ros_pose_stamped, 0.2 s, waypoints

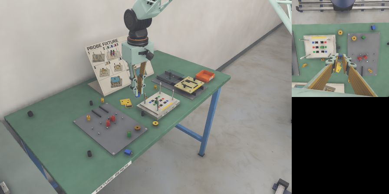R 887 -71 152, 1 2 -100, 15 99 2, 17. Base. Camera 277 534 710, 55 -60 -57, -73 -68 1
pose: {position: {x: 0.8874, y: -0.0706, z: 0.1515}, orientation: {x: 0.077, y: 0.997, z: 0.008, w: 0.002}}
gripper: {position: 0.0169}
base: {forward: 0.0000, left: 0.0000, turn_left: 0.000}

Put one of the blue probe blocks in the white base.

pose: {position: {x: 0.8850, y: -0.1166, z: 0.1605}, orientation: {x: 0.029, y: 1.000, z: 0.002, w: 0.002}}
gripper: {position: 0.0072}
base: {forward: 0.0000, left: -0.0001, turn_left: 0.000}
